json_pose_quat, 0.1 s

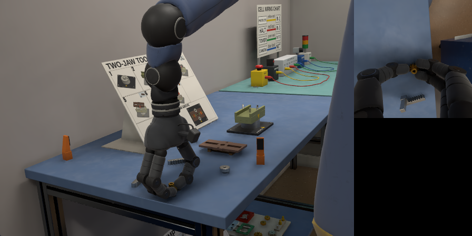R 524 187 863, 0 0 -100, -20 98 0, 12, tips 0 -20 158, 15 15 159, -15 15 160. Camera -172 577 1233, 83 -50 -25, -53 -85 -7
{"arm": {"position": [0.524, 0.187, 0.863], "rotation": [0.002, 0.100, -0.995, 0.001], "gripper": 0.012, "thumb": [0.000, -0.020, 0.158], "index": [0.015, 0.015, 0.159], "middle": [-0.015, 0.015, 0.160]}}

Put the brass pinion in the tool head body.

{"arm": {"position": [0.524, 0.187, 0.869], "gripper": 0.000, "thumb": [0.000, -0.017, 0.157], "index": [0.015, 0.013, 0.159], "middle": [-0.015, 0.013, 0.159]}}
